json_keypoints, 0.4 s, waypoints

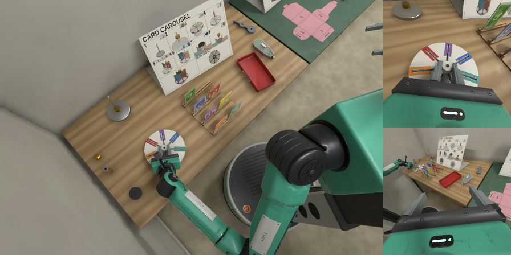R 400 -343 1037, 35 87 -35, 92 -39 -5, 110. L 305 565 793, 80 -10 -59, -12 -99 0, 24. Base. Camera 45 525 1767, 31 -10 -95, -32 -95 0
{"right": {"points": [358.2, -447.6, 1079.0, 339.7, -318.1, 1040.3, 459.5, -368.2, 1033.8]}, "left": {"points": [209.0, 576.5, 863.9, 302.7, 542.7, 793.4, 308.0, 586.7, 793.4]}, "base": [0.0, 0.0, 0.000]}

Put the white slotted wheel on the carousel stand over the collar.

{"right": {"points": [358.3, -447.5, 1079.0, 339.8, -317.9, 1040.3, 459.6, -368.0, 1033.8]}, "left": {"points": [226.0, 586.7, 920.8, 321.2, 565.8, 850.0, 323.4, 585.8, 850.0]}}
